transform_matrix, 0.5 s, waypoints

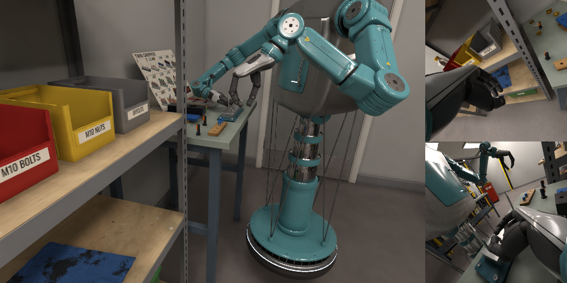R 291 -218 896, -90 29 -33, 30 95 0, 0, tips 18 37 106, 19 54 108, 6 44 64. L 446 287 1031, -1 -1 -100, -99 10 0, 12, tips 15 -34 124, 24 -60 125, 6 -60 125. Base. Camera 740 991 1210, -26 -89 -37, -96 26 3
right matrix: -0.315 0.301 -0.900 0.291 0.095 0.954 0.286 -0.218 0.944 0.005 -0.329 0.896; gripper: 0.000; thumb: 0.018 0.037 0.106; index: 0.019 0.054 0.108; middle: 0.006 0.044 0.064
left matrix: -0.102 -0.995 -0.005 0.446 -0.995 0.102 -0.014 0.287 0.015 0.004 -1.000 1.031; gripper: 0.012; thumb: 0.015 -0.034 0.124; index: 0.024 -0.060 0.125; middle: 0.006 -0.060 0.125
base: 0.000 0.000 0.000

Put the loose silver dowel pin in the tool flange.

right matrix: -0.315 0.301 -0.900 0.291 0.095 0.954 0.286 -0.219 0.944 0.005 -0.329 0.890; thumb: 0.018 0.040 0.104; index: 0.020 0.050 0.106
left thumb: 0.015 -0.033 0.124; index: 0.023 -0.060 0.125; middle: 0.006 -0.061 0.126
